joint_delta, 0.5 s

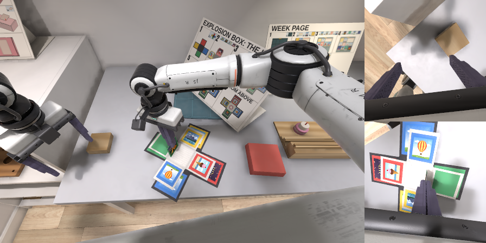R joints 81 7 -99 81 -92 90 -67, 415 -22 68, -13 -16 -98, 60 77 -21, 0. L joints 103 60 -116 116 -91 74 -74, 401 280 118, 0 0 -100, 79 -62 0, 114. Torso joints 405. Base. Head -10 54. Camera 142 -13 565, 58 -10 -81, -17 -98 0

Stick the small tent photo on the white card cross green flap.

R488452500404499494468499 B500500500 E500500
